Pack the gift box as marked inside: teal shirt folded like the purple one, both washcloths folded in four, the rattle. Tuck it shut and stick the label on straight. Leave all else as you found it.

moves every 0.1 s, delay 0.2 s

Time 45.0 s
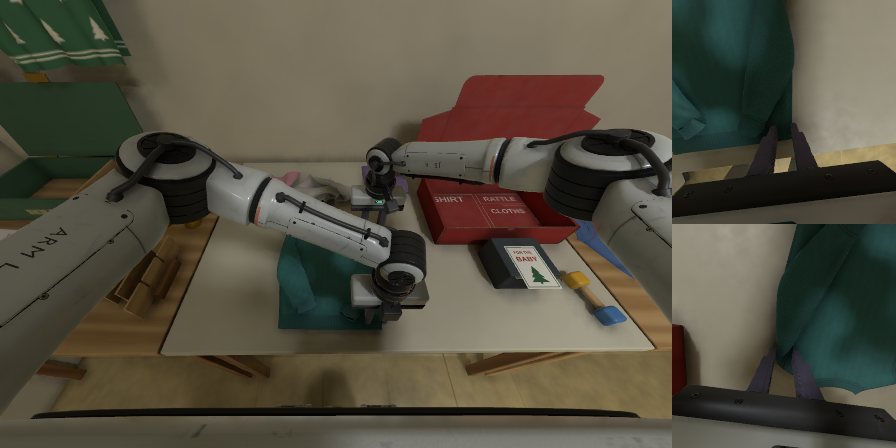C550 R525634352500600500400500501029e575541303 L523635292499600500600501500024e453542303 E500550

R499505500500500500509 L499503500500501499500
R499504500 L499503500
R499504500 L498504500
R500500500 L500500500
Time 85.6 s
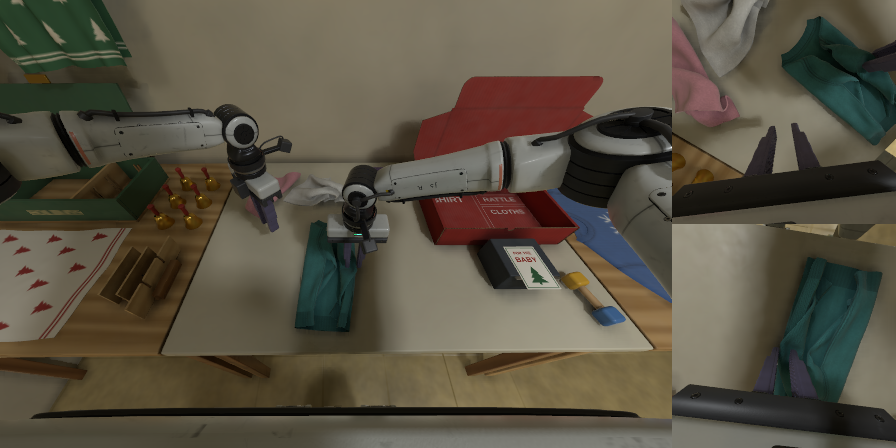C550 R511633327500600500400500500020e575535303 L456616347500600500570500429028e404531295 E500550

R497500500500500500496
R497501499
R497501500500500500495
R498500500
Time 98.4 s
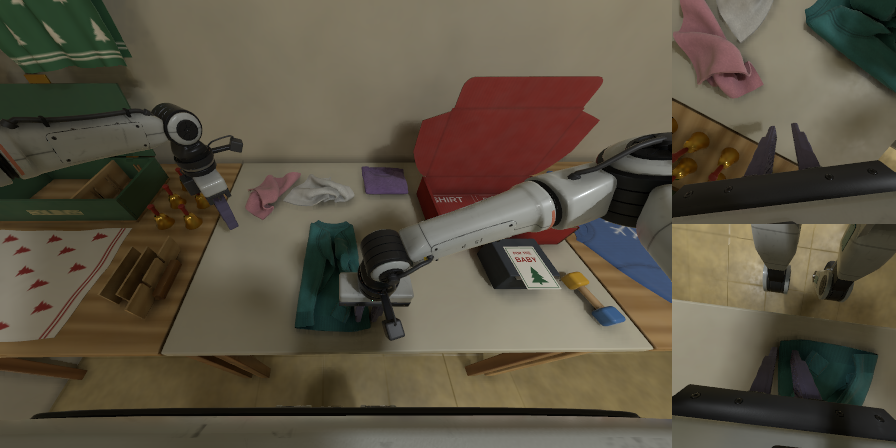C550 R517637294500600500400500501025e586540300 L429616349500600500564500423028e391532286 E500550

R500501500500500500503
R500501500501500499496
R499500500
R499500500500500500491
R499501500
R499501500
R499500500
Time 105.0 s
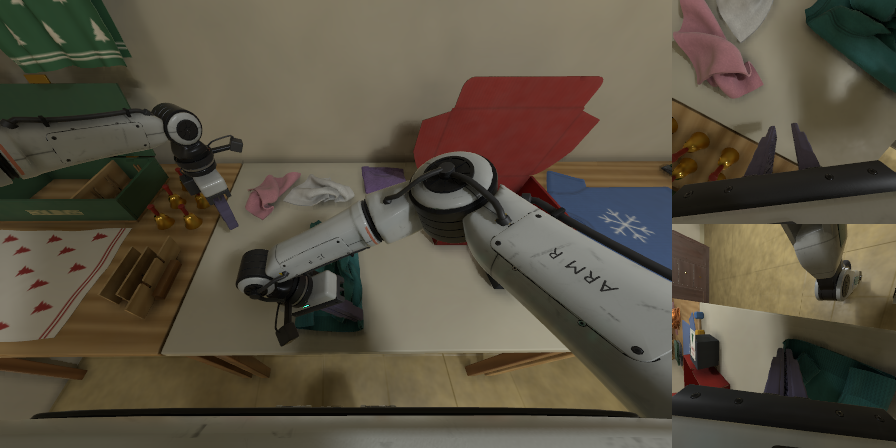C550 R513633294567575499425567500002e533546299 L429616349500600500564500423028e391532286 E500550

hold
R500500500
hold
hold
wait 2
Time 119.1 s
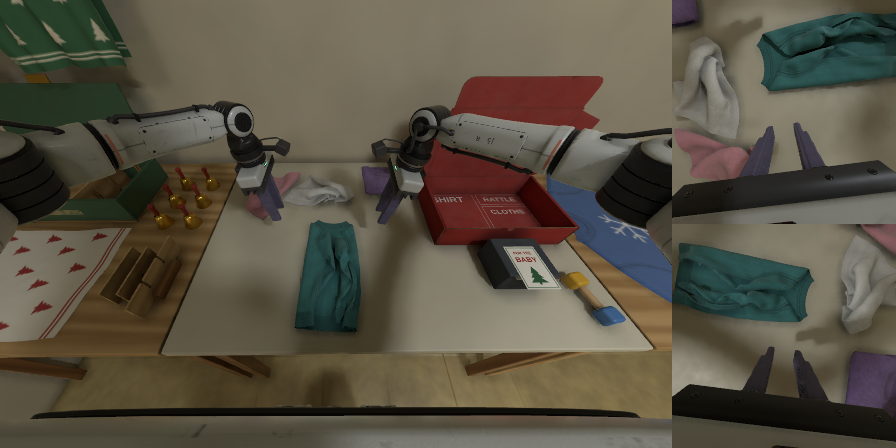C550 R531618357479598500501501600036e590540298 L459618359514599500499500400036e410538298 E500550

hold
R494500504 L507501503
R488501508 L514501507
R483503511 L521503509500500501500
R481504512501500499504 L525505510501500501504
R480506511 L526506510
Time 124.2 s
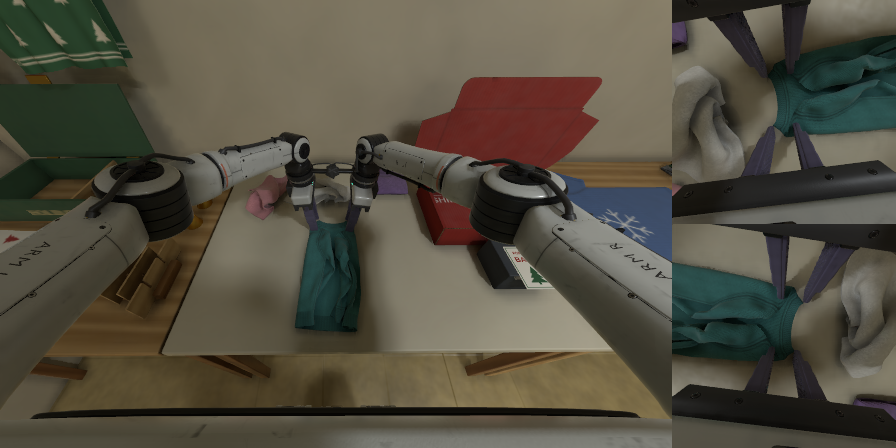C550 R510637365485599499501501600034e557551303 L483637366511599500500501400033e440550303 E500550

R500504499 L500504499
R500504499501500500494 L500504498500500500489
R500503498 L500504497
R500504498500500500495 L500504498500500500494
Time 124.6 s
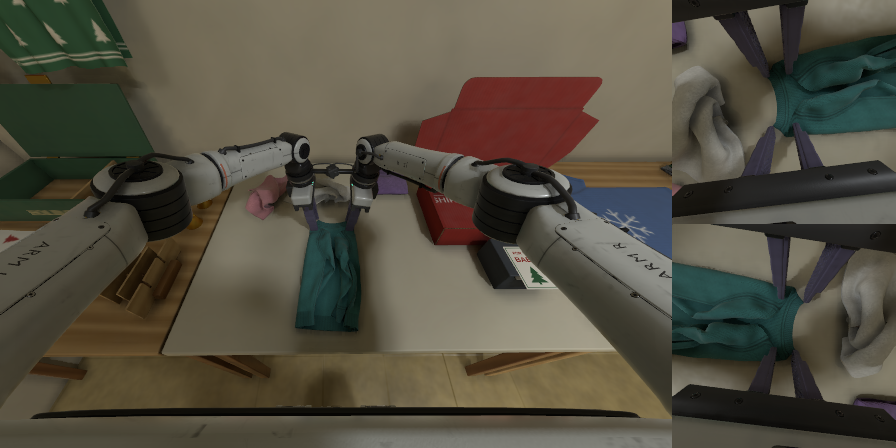C550 R510637365485599500501500600022e559551303 L483637365511599500499500400022e439550303 E500550

R500504497 L500504497
R500504497500499500494 L499504498500500500494
R500504496 L499504497
R500504496500500500497 L499504497500500500497
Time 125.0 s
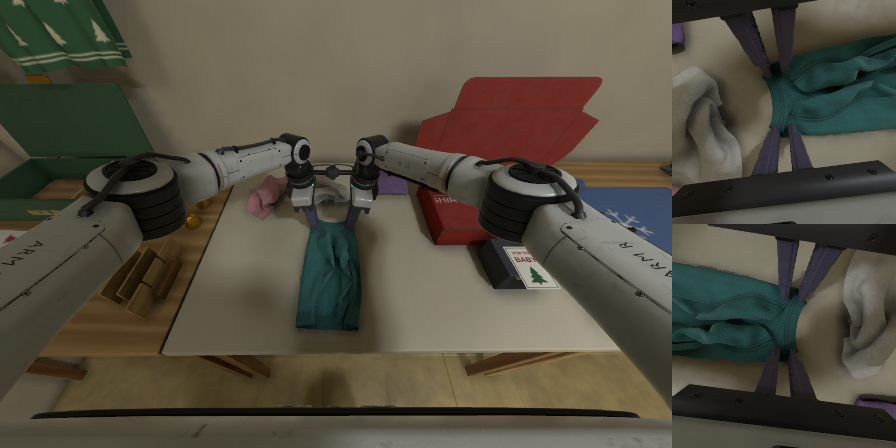C550 R510637364484599500501500600011e561551303 L483637364511599500499500400011e438550303 E500550

R500504496 L499504497
R500504497499500500495 L500504497500500500495
R500504496 L500504497
R500504496 L499504497
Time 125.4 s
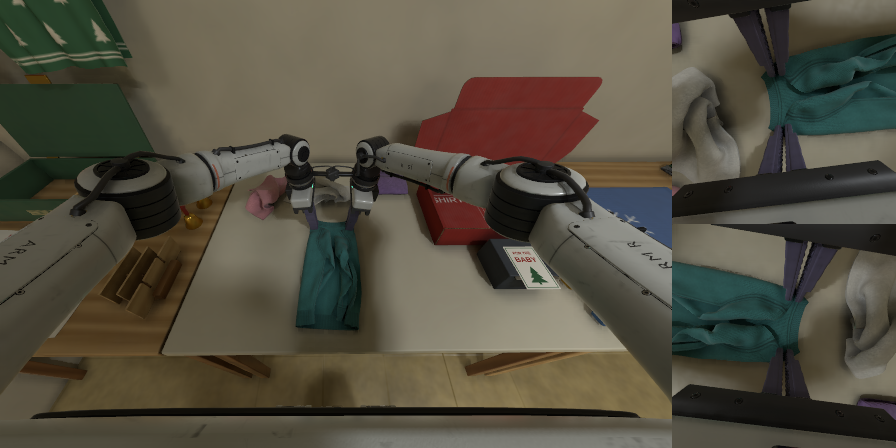C550 R510636362484599501501500600000e562551303 L483637363511599501499501400003e436549303 E500550

R500504496 L499504496
R500504497
L499504498
R500504498
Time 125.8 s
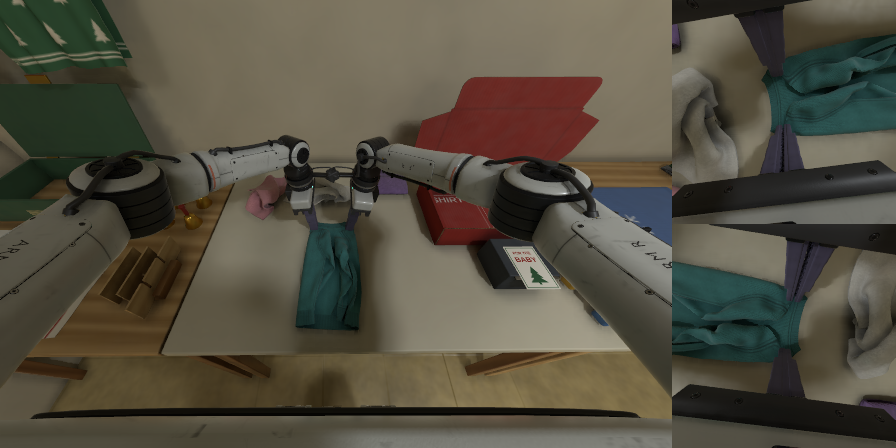C550 R510636361484599500501500600000e564550303 L483637362511599501499501400002e434549303 E500550

hold
hold
R500502499500500499500
R500499499 L500503499
R500496499499500499500 L500503498499500499500
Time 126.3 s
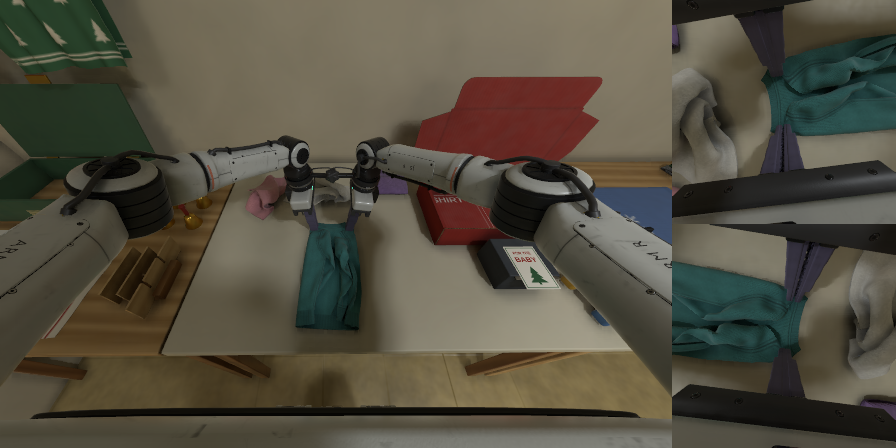C550 R510636361485599501501500600000e564550303 L483637362511599501499501400002e434549303 E500550

R500493500499500499500
R500493500500500498500 L499502499499500499500
R500495501500500498514 L499502499499500498500
R500498501499500498511 L499502500499500498500
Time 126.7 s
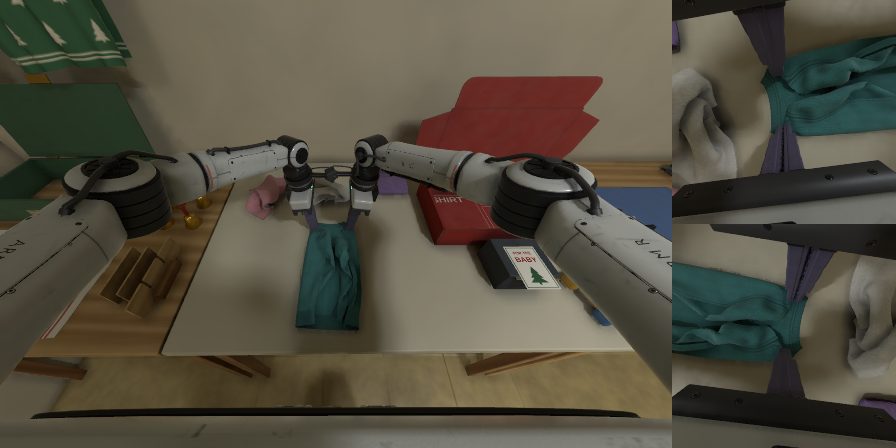C550 R510634361487599500501500600000e564548303 L483636361512599501499501400002e433549303 E500550

R501499500498500497524 L499502500499500498500
R501500500498499496500 L499502499500500498500
R501500501498499496500 L499501499500500497500
hold
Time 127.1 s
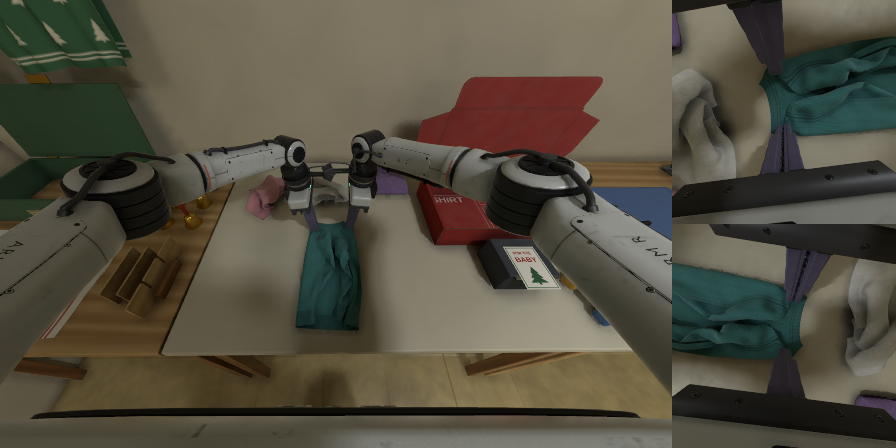C550 R511633361491600498501502600011e559548303 L483636361515599499499500400002e431549302 E500550

L499502500
hold
hold
hold
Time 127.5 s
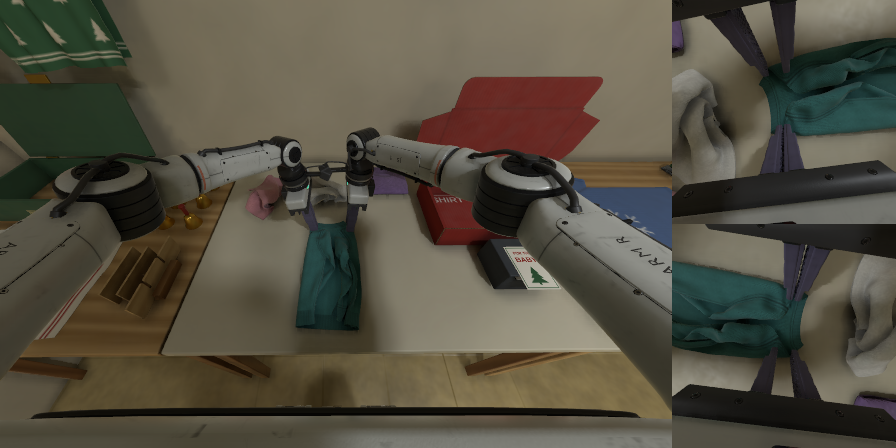C550 R511633361493600497500503600024e557548303 L483636361517598499499500400002e430550302 E500550

R500501500
R500502500
R500503500
R499504500
R499504500
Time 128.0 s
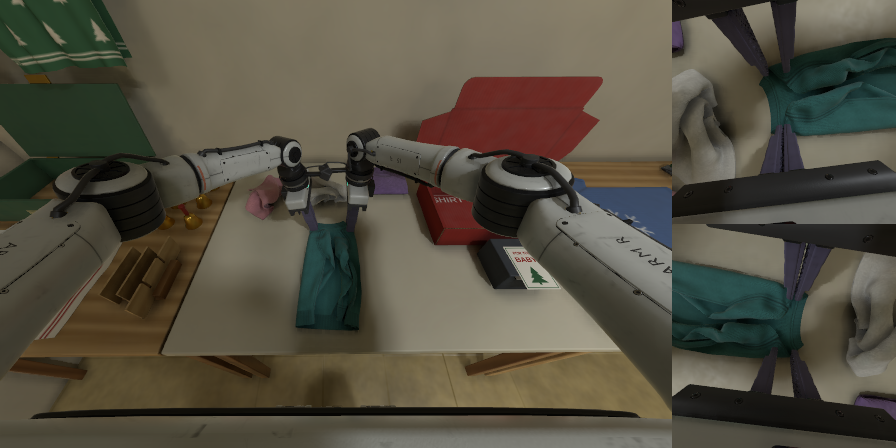C550 R511634361493600497500503600024e556549303 L483636361517598499499500400002e431550302 E500550

R500504501
R500505501
R500505500500501500500
R500505500
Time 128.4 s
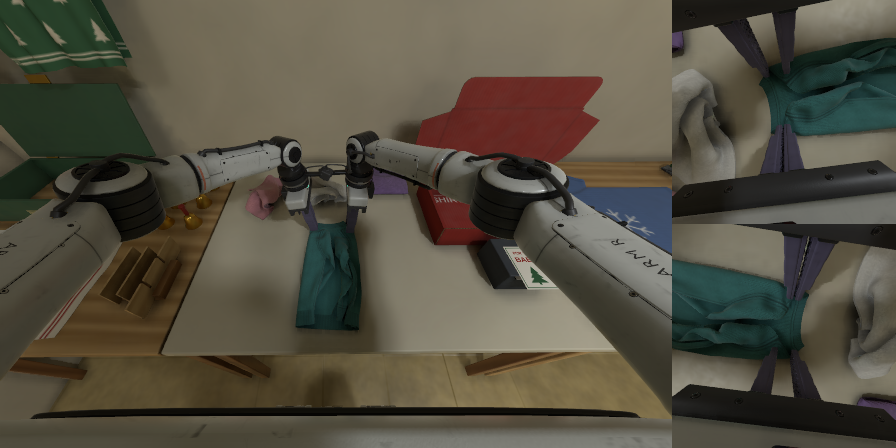C550 R511635361493600497500503600024e555550303 L483636361517598499499500400002e431550302 E500550

R499505501
R499506501
R500500500 L500500500
hold
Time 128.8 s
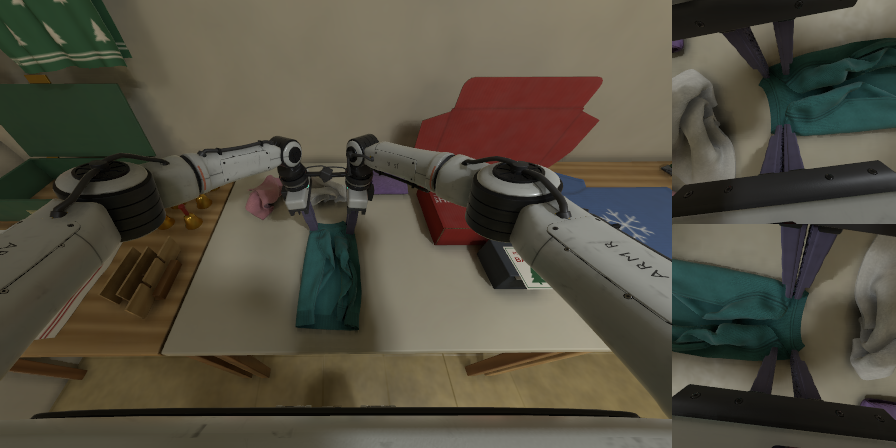C550 R510637361493600497501503600024e554551303 L483636361517598500499500400002e431550302 E500550

hold
hold
hold
hold
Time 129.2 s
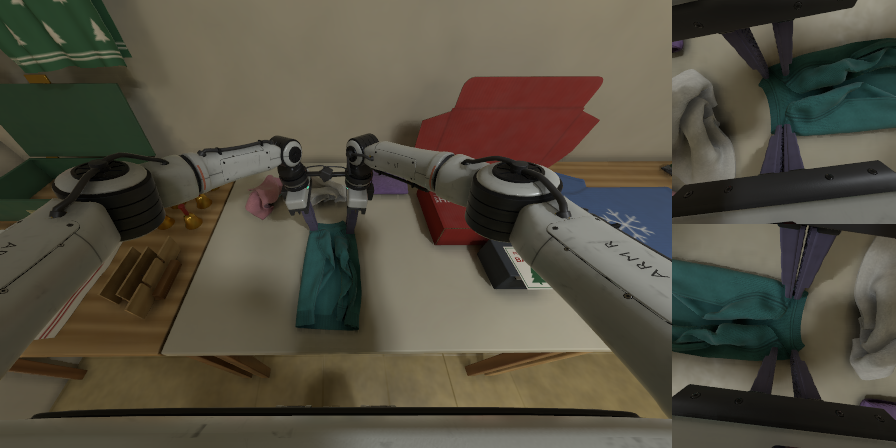C550 R511637361493600497501503600024e555550303 L483636361517598499499500400002e430550302 E500550

R500501500
R500502500
R500503500
R500503500
R500504500
hold
R500504500500500500496
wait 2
R500504500
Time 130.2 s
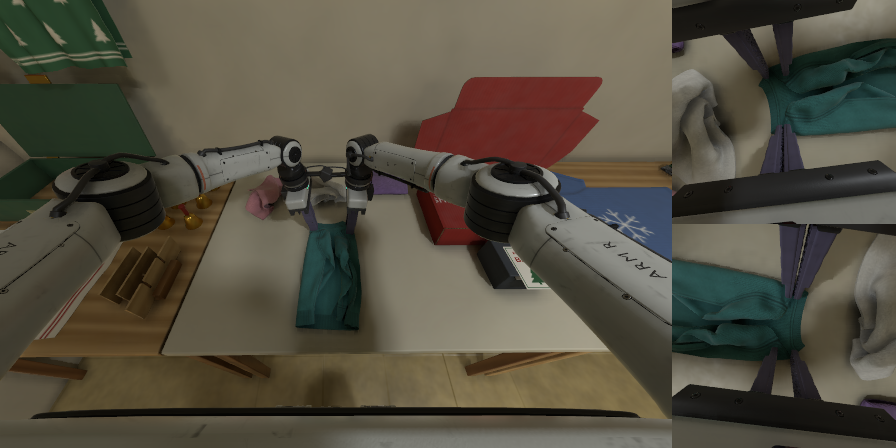C550 R511637361493600497501503600023e554551303 L483636361517598500499500400002e430550302 E500550

R500504500500500500496
R500504499
R500504499500500500496
R500504499
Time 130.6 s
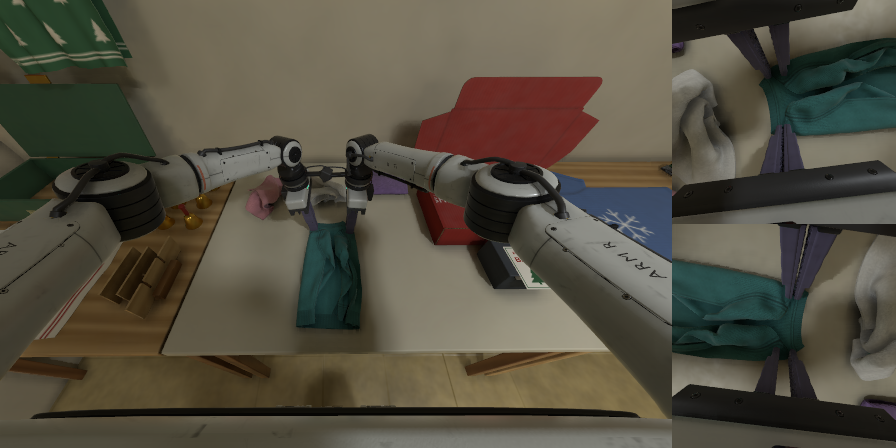C550 R510637361493600497501503600017e555550303 L483636361517598500499500400002e430550302 E500550

R500504499500500500496
hold
R500504498500500500497
hold
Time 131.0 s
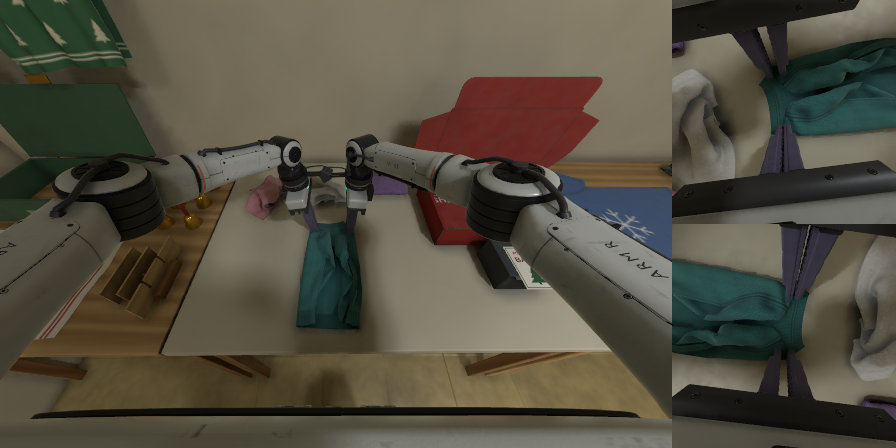C550 R510637361493600497501503600011e555550303 L483636361517598500499500400002e430550302 E500550

R500504498499500500497
hold
R501504498
hold
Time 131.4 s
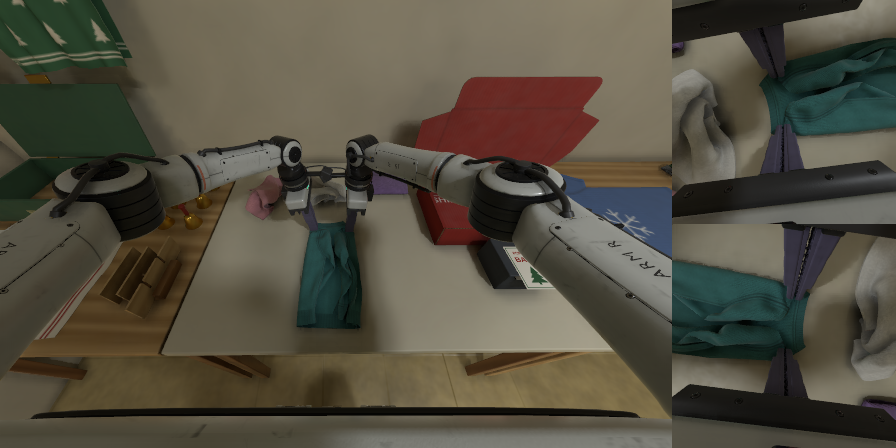C550 R510637361493600497501503600002e556550303 L483636361517598500499500400002e430550302 E500550

R501505498
hold
R501504498
hold
hold
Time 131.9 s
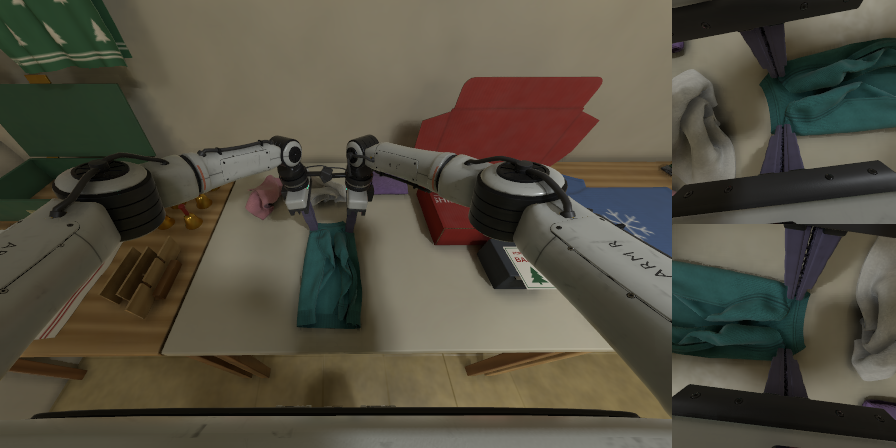C550 R510637360493600497501503600002e556550303 L483636361517598499499500400002e430550302 E500550

hold
R501505498
hold
hold
R501504498
hold
hold
hold
R501505498
hold
hold
hold
R501504498
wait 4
R501505499
hold
hold
hold
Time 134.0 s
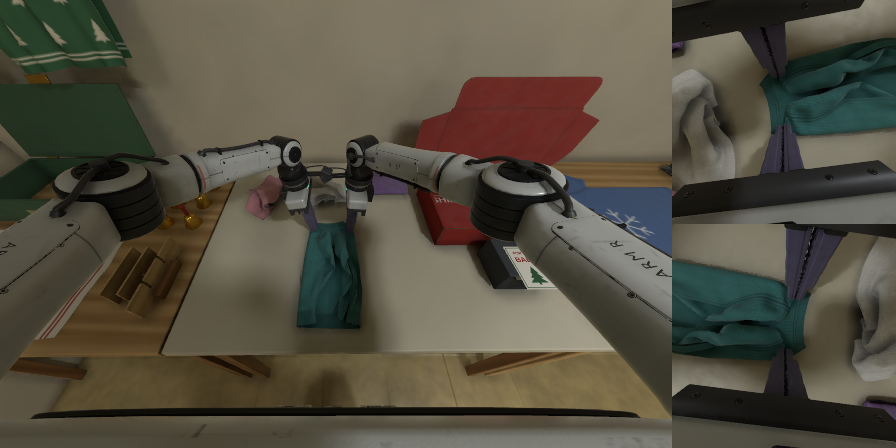C550 R510637360493600497501503600002e556550303 L483636361517598500499500400002e430550302 E500550

R501504498
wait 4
R501505499
hold
hold
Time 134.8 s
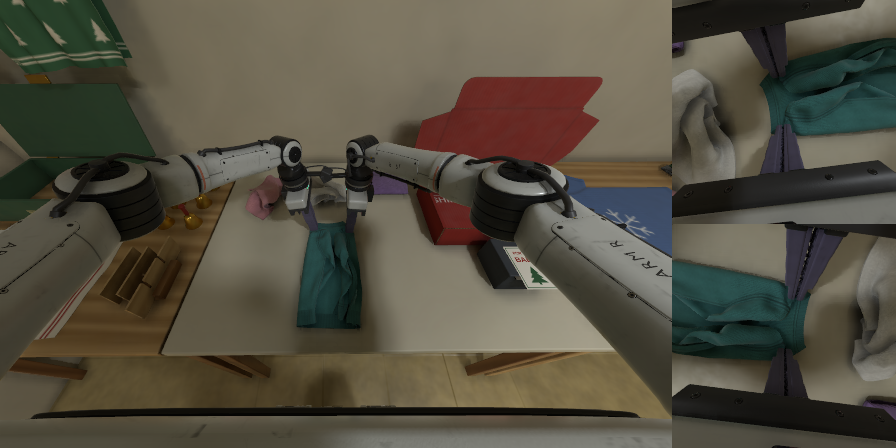C550 R510637360493600497501503600002e556550303 L483636361517598499499500400002e430550302 E500550

hold
R501504498
hold
hold
hold
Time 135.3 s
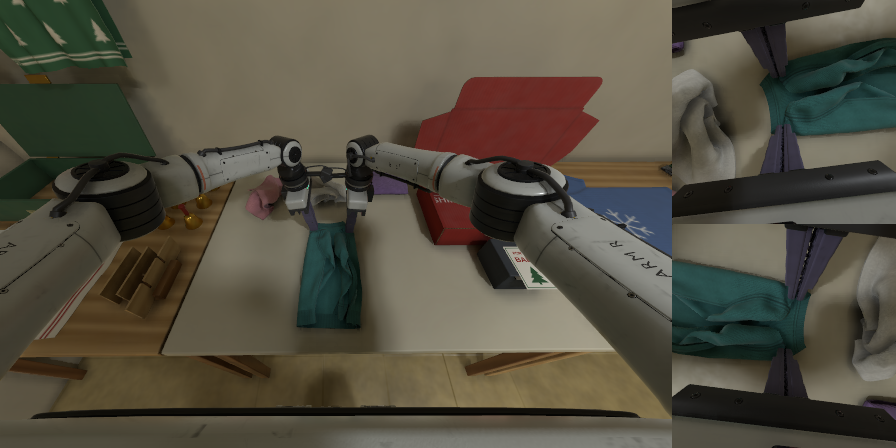C550 R510637360493600497501503600002e557550303 L483636361517598499499500400002e430550302 E500550

R501505499
hold
hold
R501504499
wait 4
R501505499
hold
R501504498
hold
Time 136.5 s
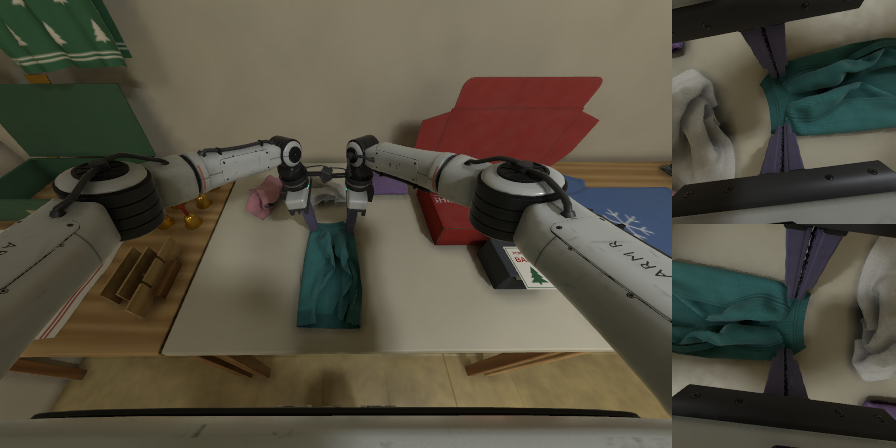C550 R510637360493600497501503600002e556550303 L483636361517598500499500400002e430550302 E500550

R501505498
hold
hold
R501502498500499500500 L500499500
R501499497501499500500 L500496499500500501500
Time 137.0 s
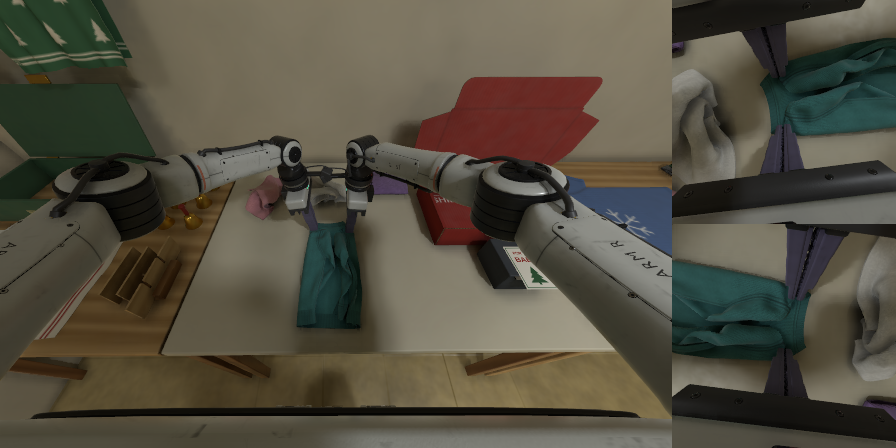C550 R510637360493600497501503600002e557550303 L483636361517598499499500400002e430550302 E500550

R501496497503500501500 L500493498501500501500
R501492497504500501500 L500491497502500501500
R500489496504500502500 L500490497504500501500
R499489496505500502500 L500490497504500501500
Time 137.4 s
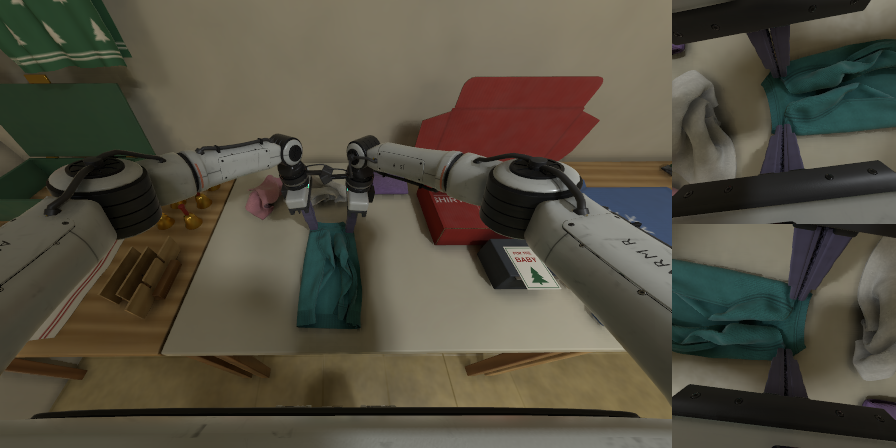C550 R511635359492600500500500600002e563548303 L483634360516599501499501400002e428547302 E500550

R500489496505499502500 L501490496505500501500
R500490495505499502500 L500490496505500500500
R501490495505500502500 L500491495505500500500
R500490495504500502500 L500491495504500500500
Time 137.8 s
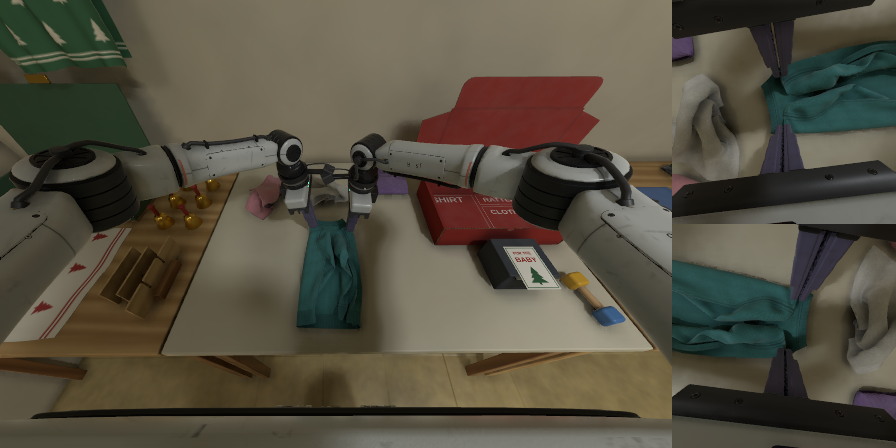C550 R510631357489599508500492600002e572544303 L483629359515599508499508400002e422544301 E500550

R500492495504500502500 L500493495504500501500
R500493496504500502500 L500494496504500501500
R499495497503500502500 L500495497503500500500
R499496498 L500496497502500500500
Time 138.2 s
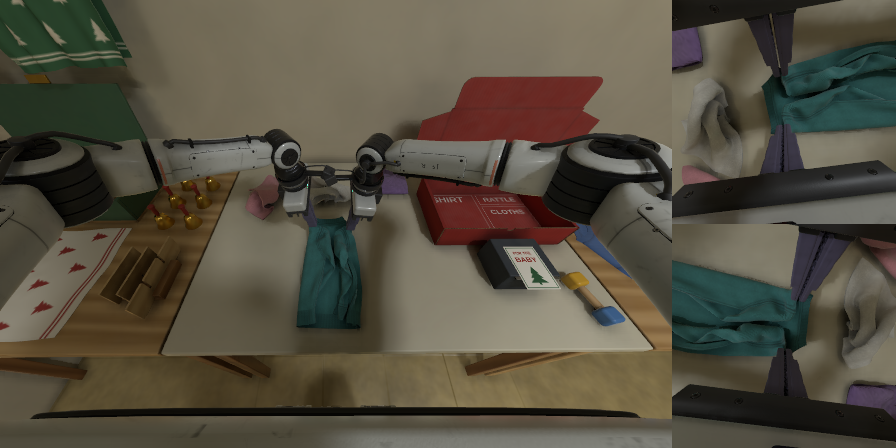C550 R511627355486598515500485599002e579541302 L483626357514598515499515401002e417541300 E500550

hold
R500499500500500500500
L500500500
hold
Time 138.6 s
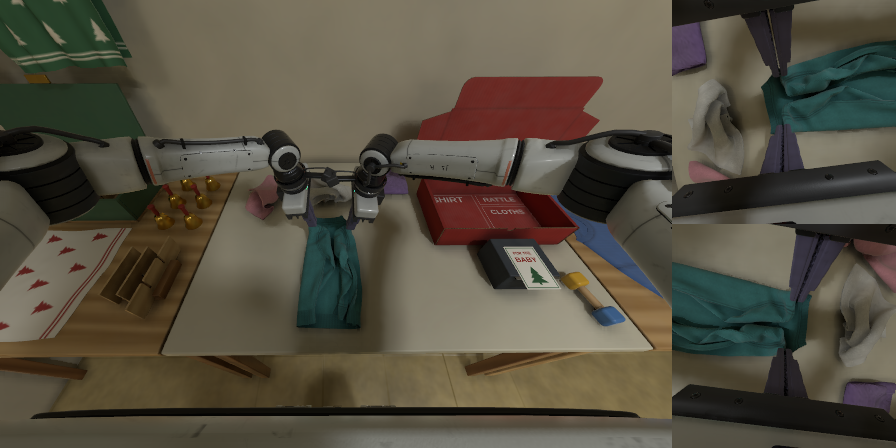C550 R510625354485597517500483599002e580540301 L483625356514597517500518402002e416540300 E500550

hold
R500497497502500500500 L499496497502500500500e494493498
R500492494503500500500 L499491493503500500500e492490498
R500487492505500500500 L499487490504500500500e488489496
R500484490506500500500 L498486487505500500500
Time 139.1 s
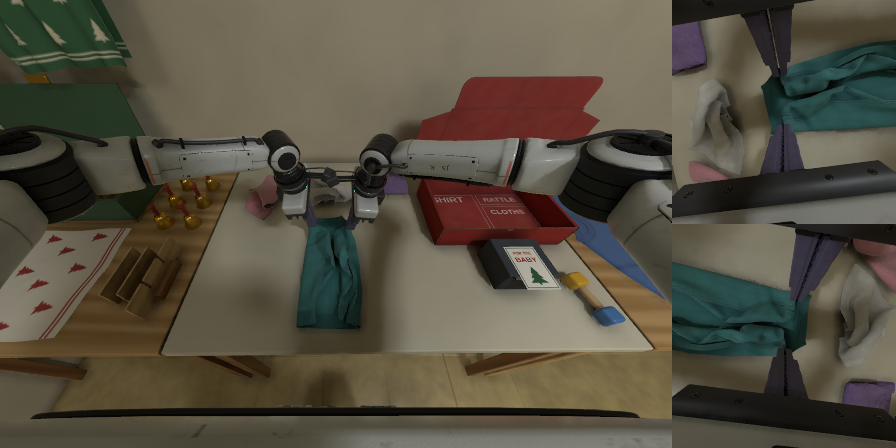C550 R510624353485597519500481598002e582539301 L483623355514597519500520402002e414537299 E500550

R501484487506500501500 L499486485506501500500
R500485485506500501500 L499486484506501500500
R500486485505500500500 L499487484505500500500
R500487485505500500500 L499487484505500500500
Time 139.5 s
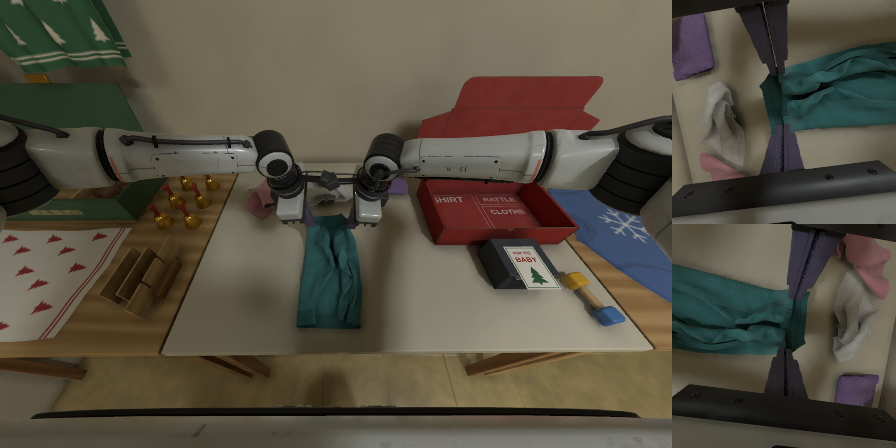C550 R511617348484595527501472596002e588534299 L483617349514595527499528404002e408533297 E500550

R500487484505500500500 L500488483505500500500
R500487483505500499500 L500488482504500500500
R499488482504500499500 L500488482504500500500
R499490481504500500500e504491497 L499490482504500500500e493492496
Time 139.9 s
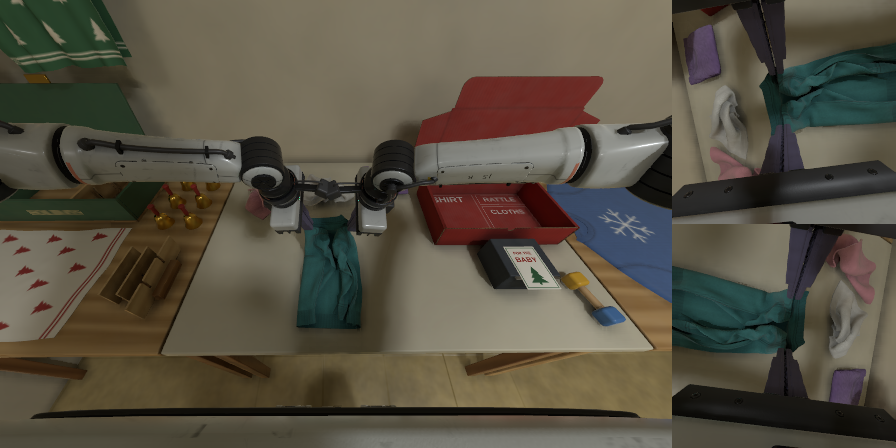C550 R510611341484592535501464593002e591530298 L482611342515593535499535406002e403530295 E500550

R500493480503500500500 L499493480503500500500e494493496
R500495479502500500500 L499495479502500500500e494495496
R500497479 L499497478
R499498478 L499498477
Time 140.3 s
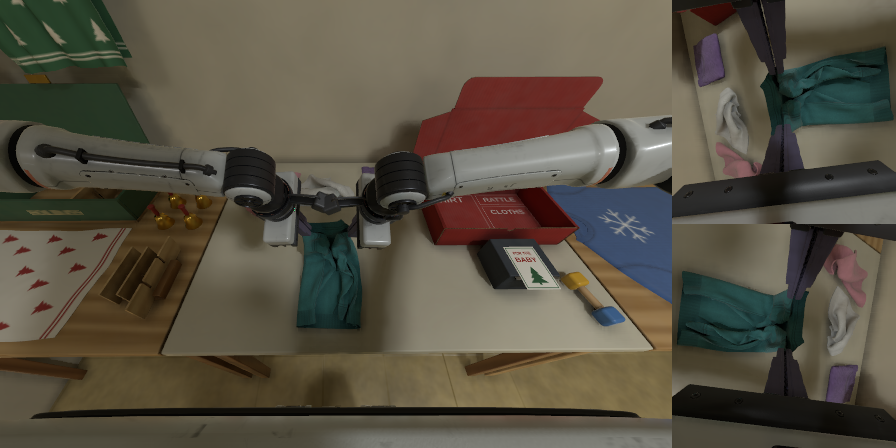C550 R510607333484590541500459591002e593528297 L482607333515591540499540409002e400527293 E500550

R499499478499500500500 L500499478
R498501479498500500500 L500501479499500500500
R499505480497500500500 L499505479497500500500
R499509480497500500500 L499509479496500501500
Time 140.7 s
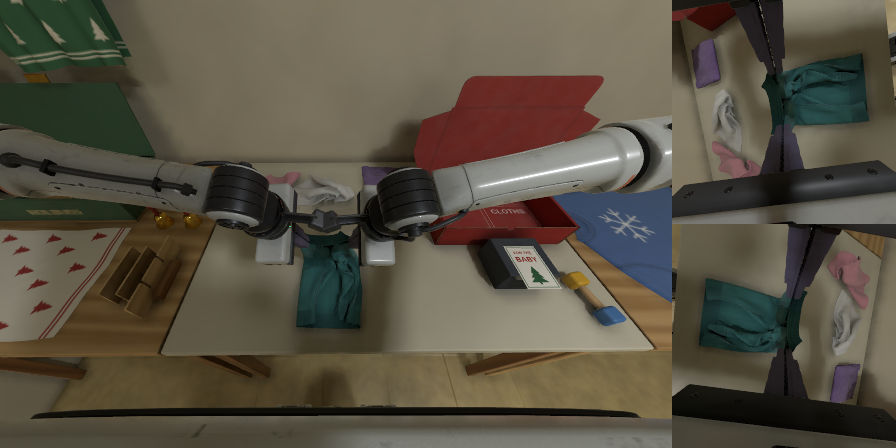C550 R510606323484590541501459591002e593527296 L482606323515590540499541409002e399526292 E500550

R499512480496500500500e496503502 L499512479496500501500
R499513480496500500500 L499513479496500500500
R499514481496500500500 L499513480496500500500
R499514482496500500500 L499514482496500500500
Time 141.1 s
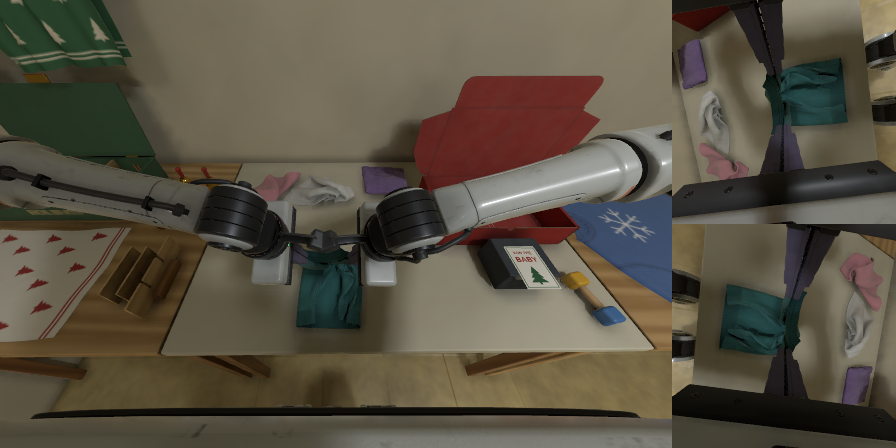C550 R509610314484592536501464593002e592529297 L481611314514592535499536407002e399529292 E500550

R500515482495500500500 L500515483496501500500
R500515483495500500500 L500516483496500500500
R500516483496500500500 L500517483495500500500
R500517484496499500500 L499518484496500500500
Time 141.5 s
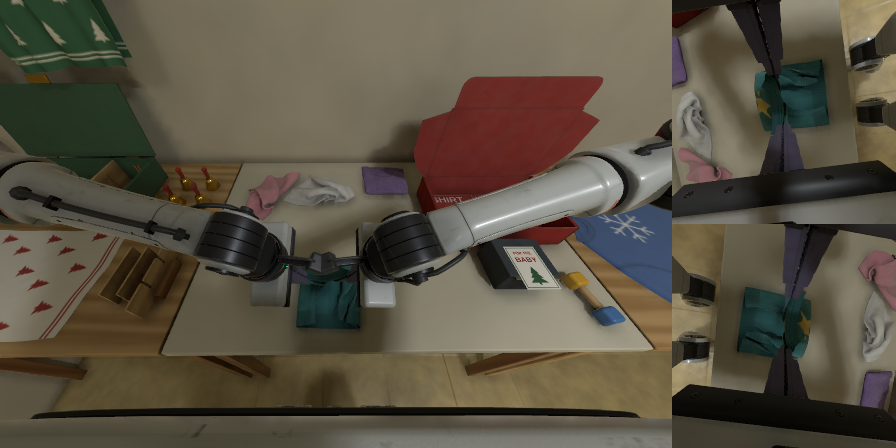C550 R509617306484594530501470595002e591534298 L481617306514594530499530405002e399533293 E500550

R500518485496500500500 L499518486496500500500e503509501
R499518486497500500500 L500517487497500500500e504507502
R499517488498500500500 L500517488497500500500
R499515491498500500500 L499515489
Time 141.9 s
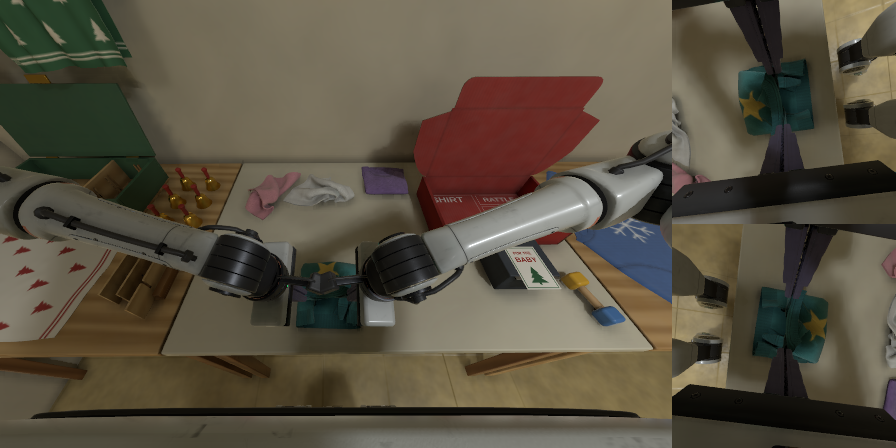C550 R509625300484596525501475597002e590539298 L481625300514596524499524403002e400537293 E500550

R500512494498500500500 L499511493498500500500
R500509495498500500500 L500508495
L500505497
R500501499
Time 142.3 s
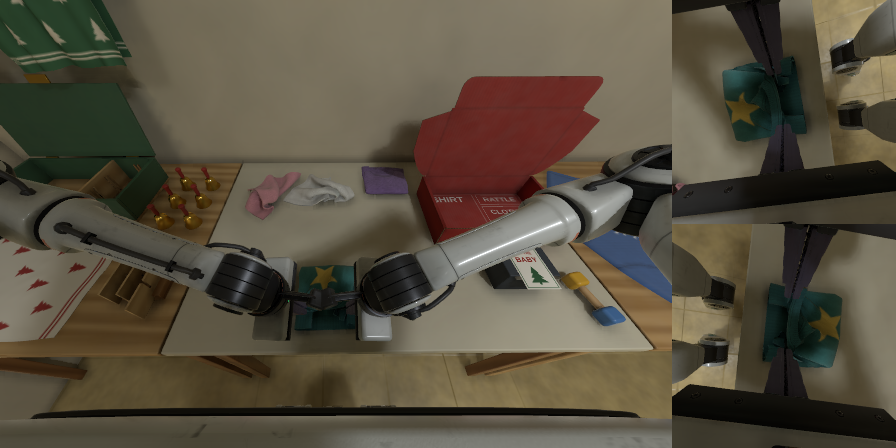C550 R509630296484596522501478598002e589543298 L481630296514597521499522402002e401541293 E500550

hold
hold
R500500500500500500511 L500500500500500500514
L500500500500500500511
hold
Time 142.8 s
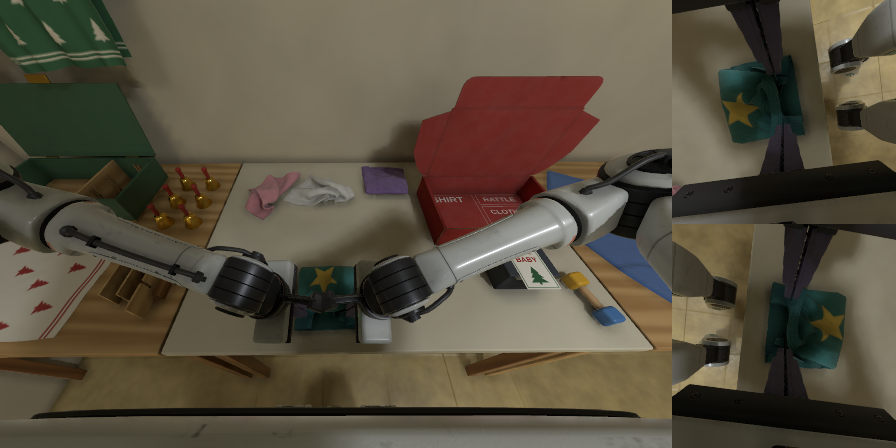C550 R509631295484596521501479598002e589543298 L481631295514597521499521402002e401541293 E500550

hold
hold
hold
hold
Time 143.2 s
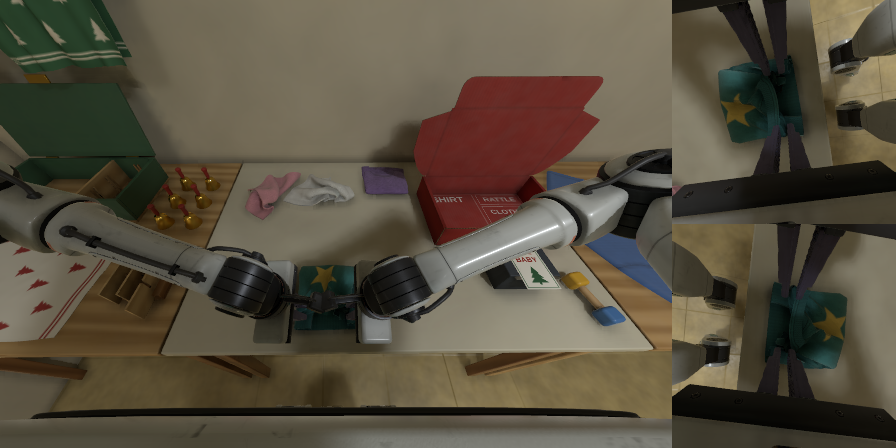C550 R509631295484596521501479598013e589543298 L481631295514597521499521402013e401541293 E500550

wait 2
R499501499498500500500 L500500499498500500500
R498501498496500500505 L501500498496500500505
R497501496494499501500e501496500 L501501496494500500500
R497501495493499501504 L502501494493500500504
R498501494494500501500 L503501493494500500500
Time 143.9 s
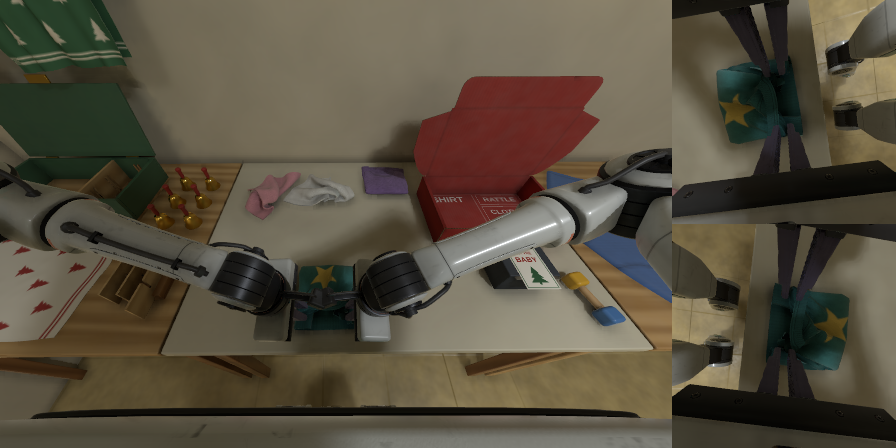C550 R508632294484597516500484599013e589543298 L481632294514598516499516401013e401541293 E500550

R497500492495500502500 L503500492495500500505
R497500490496500503500 L502500491496500500500
R497500489496500502500 L502500490496500500500
R497500490497500501500 L502501489497500500500
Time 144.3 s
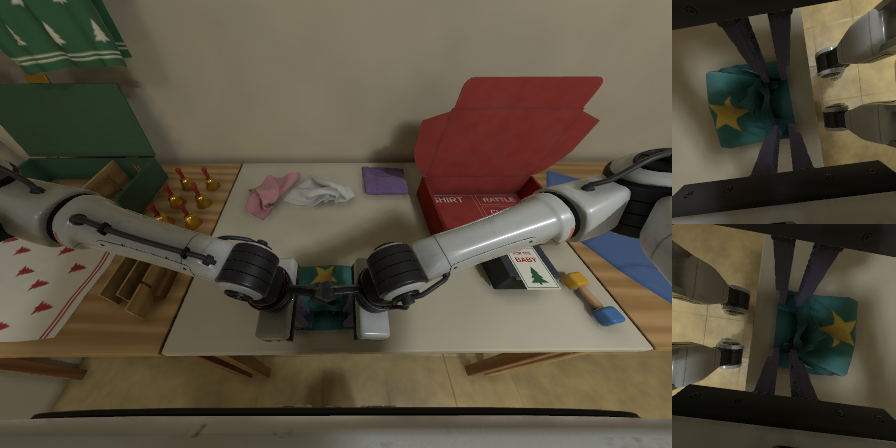C550 R507632291481598508500492600017e590543298 L482632291514599508499508400018e402541294 E500550

R498500491497500501505 L501501490497500500500
R499501491497500501500 L500501491497500500500
R499501491497500500500 L500501492497500500500
R500501491 L500501492
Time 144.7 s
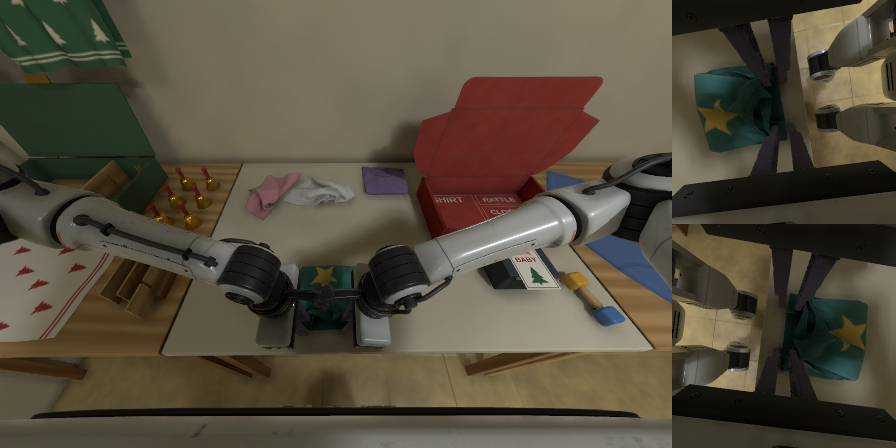C550 R506632287479598503500497600017e591545297 L482632286514599503499503400018e402542294 E500550

R500501492498500500497 L500501493498500500500
R501500494 L500500494
R500500496499500500500 L500500496499500500500
hold
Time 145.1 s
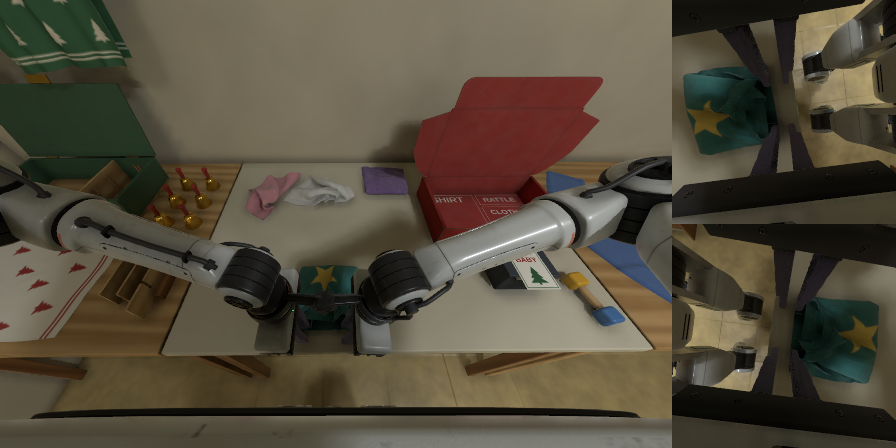C550 R506632283480598501501499600019e591545297 L482632283514599500499500400018e402542294 E500550

R500500499
hold
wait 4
R503491500500500500503 L497491499500500500503
R507481500500500500507 L494480499500500500508
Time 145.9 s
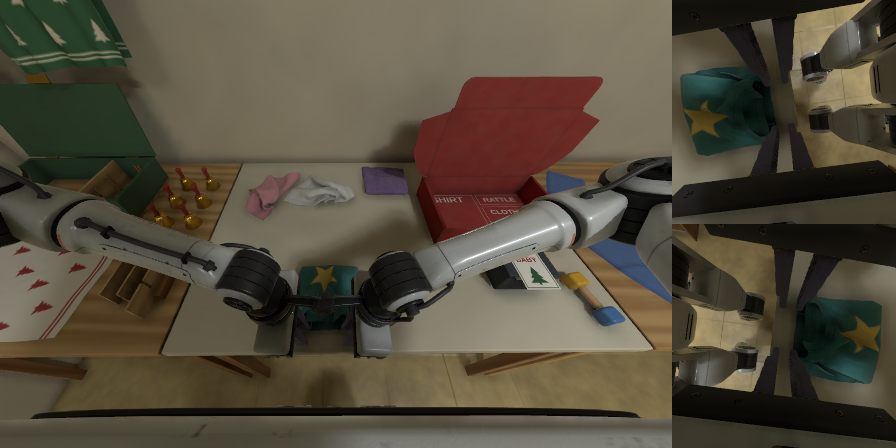C550 R506632283480598500500500600019e590545297 L482632283514599500499500400018e402543294 E500550

R512475500e515481495 L491474501500499500500
R516475502500500500507e518480492 L487474503500497501508
R518478507500500499500e517480492 L482479507499492503500
R520483512499500497500 L478485511499487504500
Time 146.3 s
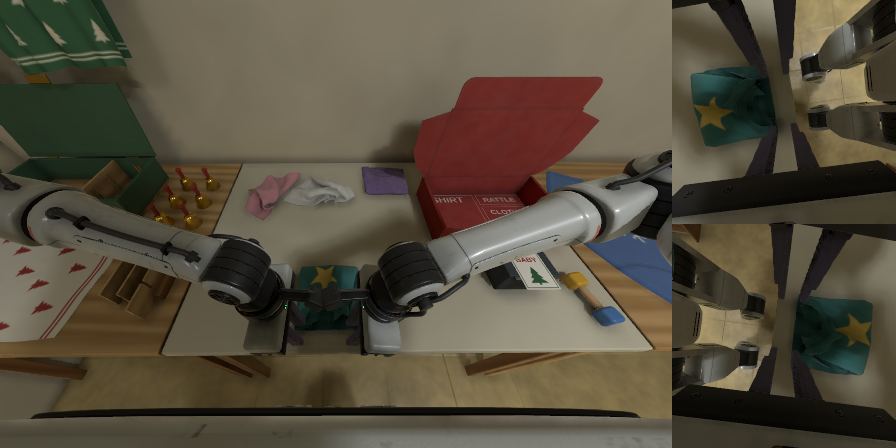C550 R510624283479598500500500600028e597539295 L479624283514599500501500400027e397536291 E500550

R522487517499500497500 L476489516499485504500e484488488
R523489521500500497503 L474490520499485504503
R524491524500500496500 L472491521498485504500
R523492526500500496500 L471492523498485504500
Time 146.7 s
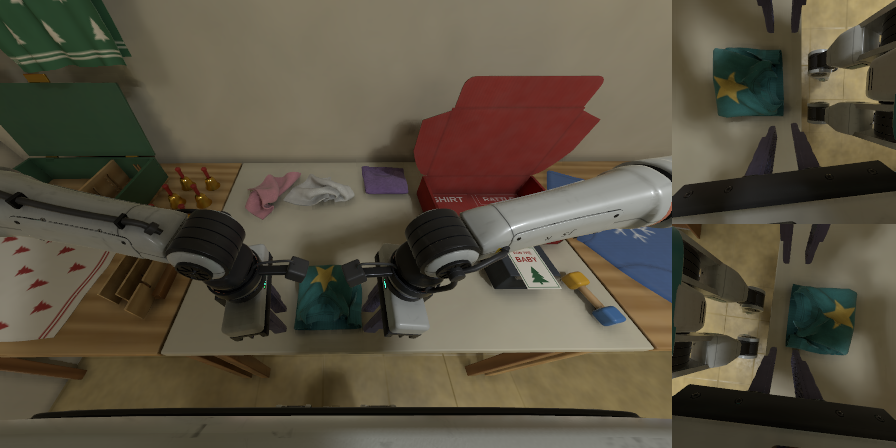C550 R519616289482598500500500600031e605532290 L470617289509600501520500402030e390531285 E500550

R520494526500500497500 L473494523499485505500
R517496525500500497500 L476495522499485505500
R513497523500500496500 L479496520500485503500
R508498520500500497503 L482497518500485502503
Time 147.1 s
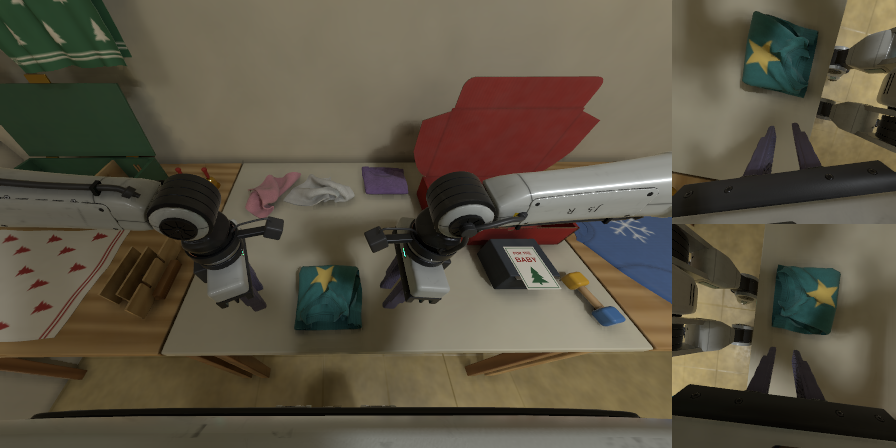C550 R528613300487599500500500600031e609530287 L458614298502600500542499409030e384529280 E500550

R506499519501500497500 L483498517500485502500
R506500519501501497505 L484497517500485501504
R505501518500501498500 L485497516500484500500e495497494
R504501517500500498500 L486498516500484500500e497496496
